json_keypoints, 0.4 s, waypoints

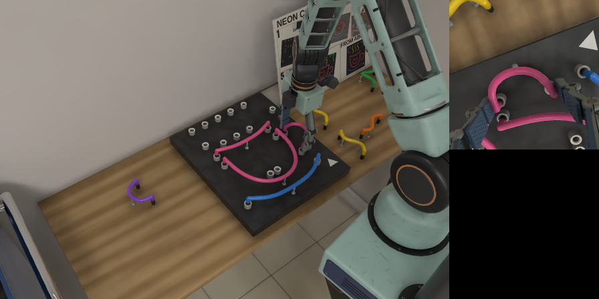R 415 -166 828, -1 0 -100, -98 22 1, 89. Base. Camera -51 547 1695, 48 -46 -75, -69 -72 0
{"arm": {"points": [415.9, -165.3, 947.5, 468.5, -177.8, 827.2, 361.9, -153.8, 827.8]}, "base": [0.0, 0.0, 0.000]}

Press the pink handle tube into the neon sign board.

{"arm": {"points": [416.3, -165.3, 940.2, 466.6, -177.3, 819.7, 363.8, -154.3, 820.6]}, "base": [0.1, 0.0, 0.000]}
